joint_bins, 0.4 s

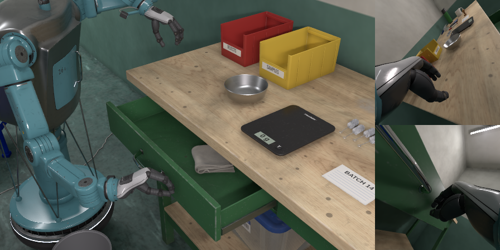R joints 32 18 32 72 99 -44 -88, 663 -462 39, 85 14 -51, 50 8 86, 5, tips 15 36 124, 21 56 125, 4 57 125. L joints 107 38 -71 126 52 -92 73, 544 99 244, 25 -4 -97, -96 14 -25, 44, tips 15 -17 125, 21 -76 125, 4 -77 125. Torso joints 163. Camera 928 -1336 846, -19 82 -55, 98 20 -4

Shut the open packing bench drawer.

168 97 135 79 148 123 55 28 128 128 128 128 129 128 128 128 128 128 128 128 128 128 128 128 117 128 128 128 128 128 128 128 128 128 128
